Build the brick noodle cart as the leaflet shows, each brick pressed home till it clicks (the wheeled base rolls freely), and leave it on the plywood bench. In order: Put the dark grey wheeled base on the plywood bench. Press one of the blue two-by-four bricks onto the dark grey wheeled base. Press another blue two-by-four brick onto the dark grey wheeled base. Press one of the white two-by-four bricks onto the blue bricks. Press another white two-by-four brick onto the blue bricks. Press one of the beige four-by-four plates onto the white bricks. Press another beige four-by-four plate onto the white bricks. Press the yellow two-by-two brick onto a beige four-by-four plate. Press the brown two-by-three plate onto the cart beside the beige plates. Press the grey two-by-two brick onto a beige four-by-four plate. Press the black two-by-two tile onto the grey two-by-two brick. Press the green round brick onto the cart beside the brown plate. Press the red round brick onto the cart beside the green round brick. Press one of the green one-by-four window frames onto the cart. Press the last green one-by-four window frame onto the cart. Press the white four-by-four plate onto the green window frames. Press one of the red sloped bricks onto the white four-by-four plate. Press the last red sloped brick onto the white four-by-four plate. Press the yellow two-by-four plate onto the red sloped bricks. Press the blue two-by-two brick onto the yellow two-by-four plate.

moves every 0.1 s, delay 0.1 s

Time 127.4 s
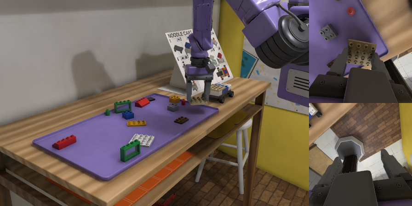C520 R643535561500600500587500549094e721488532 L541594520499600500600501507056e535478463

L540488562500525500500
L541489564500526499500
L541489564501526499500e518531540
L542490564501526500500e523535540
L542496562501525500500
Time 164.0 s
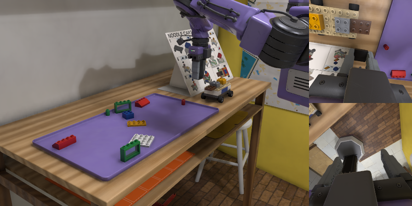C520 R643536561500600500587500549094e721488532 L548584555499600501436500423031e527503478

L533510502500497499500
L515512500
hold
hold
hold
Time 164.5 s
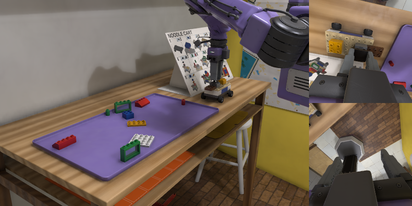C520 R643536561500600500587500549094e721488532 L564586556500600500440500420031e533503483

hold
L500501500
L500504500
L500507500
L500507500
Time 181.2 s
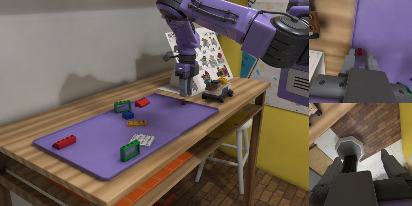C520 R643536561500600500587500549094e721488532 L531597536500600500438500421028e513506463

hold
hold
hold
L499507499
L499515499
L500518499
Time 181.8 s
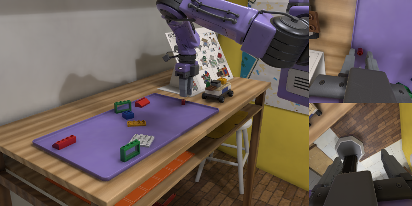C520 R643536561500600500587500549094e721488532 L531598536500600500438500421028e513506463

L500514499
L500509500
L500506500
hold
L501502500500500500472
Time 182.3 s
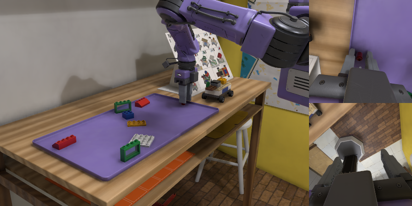C520 R643536561500600500587500549094e721488532 L530604536500600500438500421028e513509465

hold
hold
hold
L500498500
L500488500
L501474500
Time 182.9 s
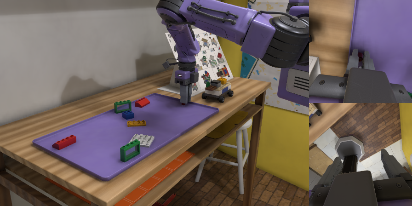C520 R643536561500600500587500549094e721488532 L531604536500600500438500421014e514509465

L510459502e503481493
L521450506500499500500e508477497
L538454510e516476508
L552465513499498500500e522478517
L561474516499498500500e528481525
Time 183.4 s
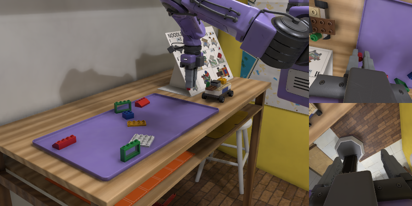C520 R643536561500600500587500549094e721488532 L535589537500600501439501421014e516500463

L563479517500498500500e531485527
L559493517500498500500e530493528
L551509514
L532523508
L514526504
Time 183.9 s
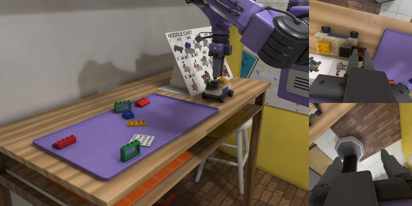C520 R643536561500600500587500549094e721488532 L565581545499600500441499419014e530495476

L502519501
L499509499
L499502499
hold
hold
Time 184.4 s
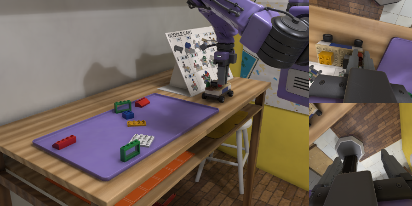C520 R643536561500600500587500549094e721488532 L568588546500600500441500419014e532498479

hold
L498503501
L497505501
L498506501
L499506501501499500500
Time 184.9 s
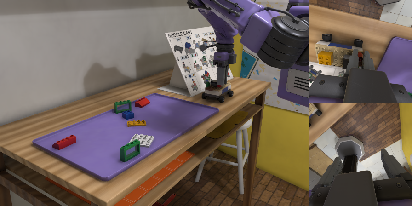C520 R643536561500600500587500549094e721488532 L568589546500600500441500419014e532498479

hold
L500503500
L499502500
L498502501
L497502502
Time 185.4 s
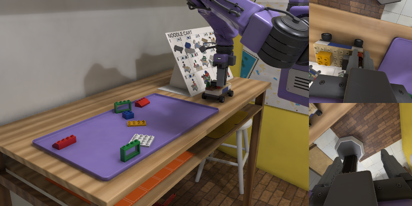C520 R643536561500600500587500549094e721488532 L568590546499600501442501418014e532499480

L496501502
hold
hold
L501501499
L502501499
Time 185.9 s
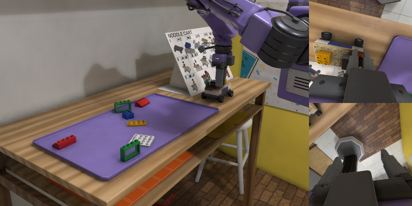C520 R643536561500600500587500549094e721488532 L567590547500600501442500419014e531499480

hold
hold
L501502499
hold
hold
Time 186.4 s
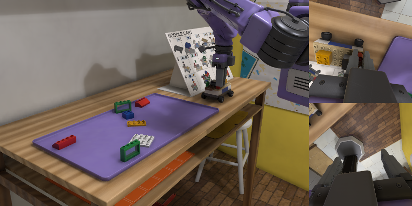C520 R643536561500600500587500549094e721488532 L567590547499600501442501418014e532499480

L501502499
L501504499499500499500
L501506499
L501507499
L501506499
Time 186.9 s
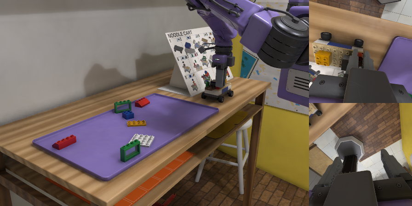C520 R643536561500600500587500549094e721488532 L567591547500600501442501418014e532500480

hold
hold
hold
hold
hold
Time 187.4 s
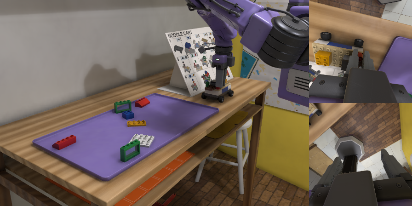C520 R643536561500600500587500549094e721488532 L567591547500600501442501418014e532500480

L501503498
L501501498
L501500499
L501500499499500500514
L501500499500500500512
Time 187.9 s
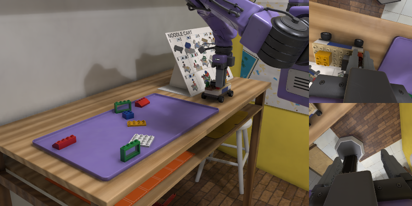C520 R643536561500600500587500549094e721488532 L567591547500600501442500418014e532499480

hold
L500500500
L500498500
L499487499
L496475495500499500500
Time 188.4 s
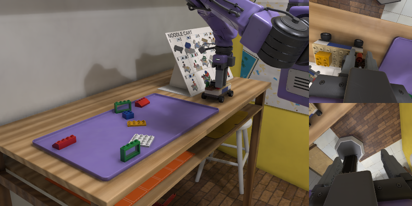C520 R643536561500600500587500549094e721488532 L567591547500600501442500418026e532499480

L483473478500492500500
L471479460500484500500e475478459
L461491446499479499500
L458499441499478499500
L458504438499477500500
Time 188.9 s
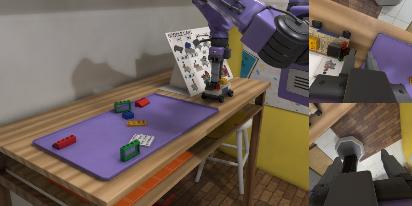C520 R643536561500600500587500549094e721488532 L558582535499600501456501410026e524491466

L458504438499477500505
L459504438499477500500e478500435
L458505438499477500497e481507432
L457506438499477500500e485513429
L459506441499478500500e490518429
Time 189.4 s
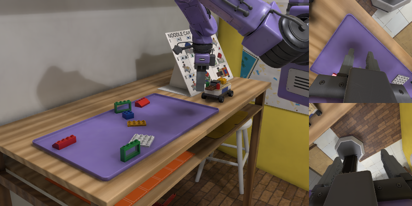C520 R643536561500600500587500549094e721488532 L538583507500600502491502400028e513489437

L470505455498484500500e494518446
L481504471498490501500
L487503481498493501500
L488502484499494501500
L489502484499494500500e497522476
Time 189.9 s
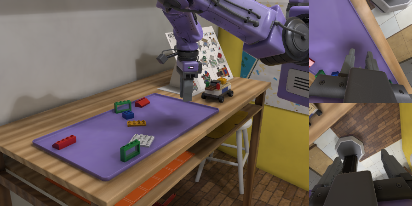C520 R643536561500600500587500549094e721488532 L525585489500600501515501401028e509496413

L489502483499495500500e489560467
L489502484499495500500e488599464
L487503484499494500500e498626469
L480503476500490501500
L473504465500487501500
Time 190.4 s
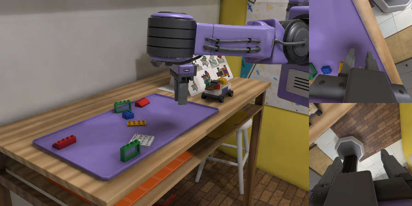C520 R643535561500600500587500549094e721488532 L520586482501600501523500403028e506528399

L467504455499484502500
L462504448498481501500
L458505442498479501500
L456506439498477501500
L457506438498477501500e534506471
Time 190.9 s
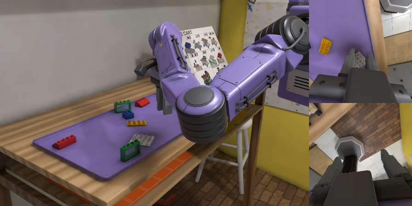C520 R643536561500600500587500549094e721488533 L505587462500600502547501412028e523558384

L458505438498477500500e528496473
L460505441498478500500e522494479
L469509454498482500500e516496486
L479512470499488501500e511498492
L490510485499494501500
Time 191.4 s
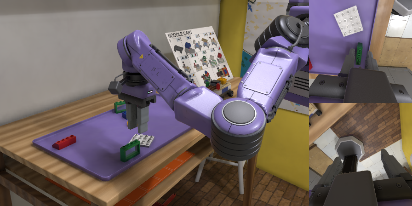C520 R643536561500600500587500549094e721488532 L487590436500600501575500433028e536559373

L496504494
hold
hold
hold
L498507500
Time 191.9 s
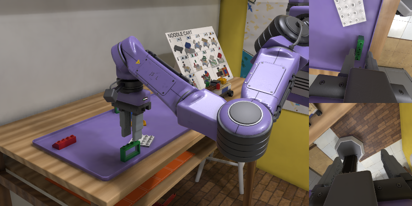C520 R643536561500600500587500549094e721488532 L484593433500600500578500437028e537559372

L496514501
L496519501
L497519500
L498515499
L499509500
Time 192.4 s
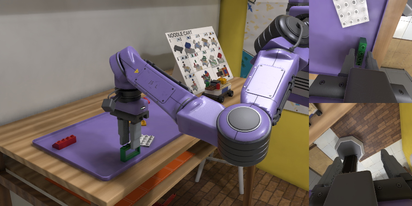C520 R643536561500600500587500549094e721488532 L483600433500600500578500437028e538562373

L500504500
L500501500500500500472
L500500500
hold
hold
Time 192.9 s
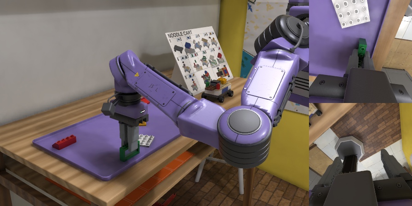C520 R643536561500600500587500549094e721488532 L482601433500600500578500437014e539563374

L500498500
L501488501
L504476506e492487497
L516471523e484480499
L529473542e476476503
L538481555e470474509
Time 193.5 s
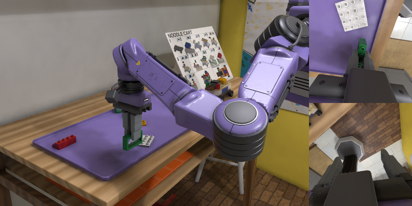C520 R643536561500600500587500549094e721488532 L486593438499600500578501437014e536559373

L542488559e467475514
L543491559e463473522
L543491558501499499500e460469529
L544489559
L545489561
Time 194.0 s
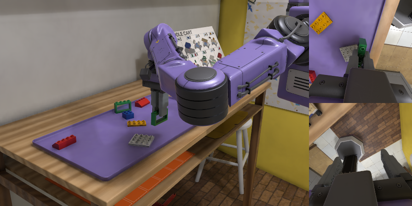C520 R643536561500600500587500549094e721488532 L505587464499600499578500438014e520546381

L544490563501500500500
L542491563
L541493563
L541493562
L542493561502499499500
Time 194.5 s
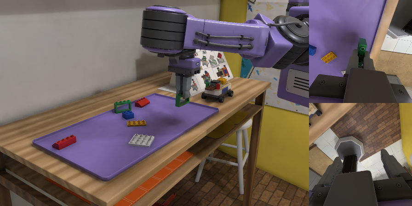C520 R643536561500600500587500549094e721488532 L525583493499600498579500438014e503519409

L543492560e508465577
L544493561e514474575
L544494562e520481573
L544494562e526486570
L544493562e531491566
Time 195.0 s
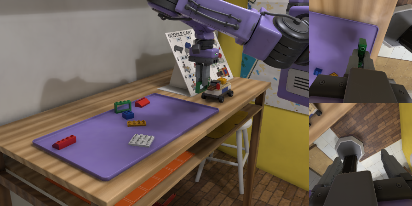C520 R643536561500600500587500549094e721488532 L545580520499600499579500439014e507503445

L543491563501499500500e536495563
L543490564e541500560
L543490564e545504556
L544492562e549508551
L544499559e552514548
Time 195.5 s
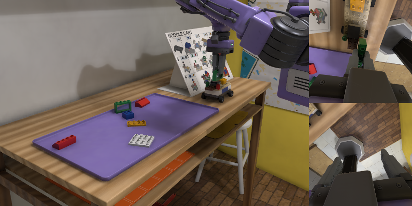C520 R643536561500600500587500549094e721488532 L565577549499600498580500439014e525501475

L541508553e550521541
L528519535
L513525517
L502519505502499500500
hold
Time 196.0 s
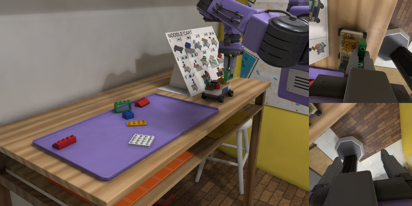C520 R643536562500600500587500549094e721488532 L580583566499600499580500439014e544509491

L499502500
hold
hold
hold
L499502500
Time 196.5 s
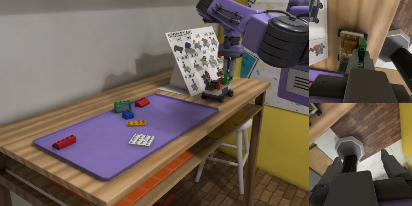C520 R643536561500600500587500549094e721488532 L579584566499600500580500440014e544510492

L498505500
L498507501
L499506501
L499504501
L499503500
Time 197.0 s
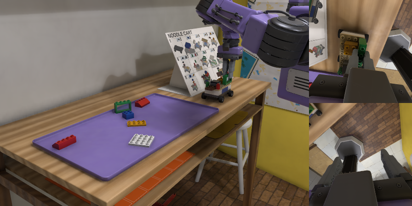C520 R643536561500600500587500549094e721488532 L579587566499600500580500440014e544511492

L498502501
L497502501
L498502501
L500501500
hold
